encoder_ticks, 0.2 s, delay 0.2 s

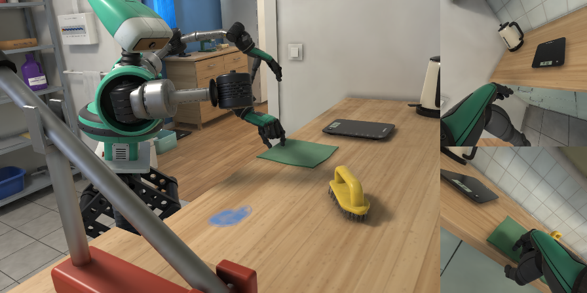R joints 104 22 -107 110 48 -111 130, 504 -88 7, 22 -21 -95, 68 -67 31, 19, tips 15 26 124, 15 77 125, 6 44 73, -10 40 65, -21 39 59. L joints 134 53 -109 107 -97 70 -124, 555 185 180, 1 0 -100, -100 0 -1, 96, tips 15 12 123, 21 -106 124, 4 -106 125, -13 -107 122, -28 -104 102. Torso joints 221. Camera 145 -1297 464, 13 93 -34, 98 -17 -8
3227,2293,827,3294,2596,785,3526,19,15,26,124,15,77,125,6,44,73,-10,40,65,-21,39,59,3573,2648,804,3261,939,2846,632,96,15,12,123,21,-106,124,4,-106,125,-13,-107,122,-28,-104,102,221

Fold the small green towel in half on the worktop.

3271,2186,708,3270,2591,746,3624,17,15,24,125,15,78,126,6,44,75,-10,40,66,-21,39,60,3572,2647,803,3260,939,2845,632,96,15,12,123,21,-106,124,4,-106,125,-13,-107,122,-28,-104,102,222
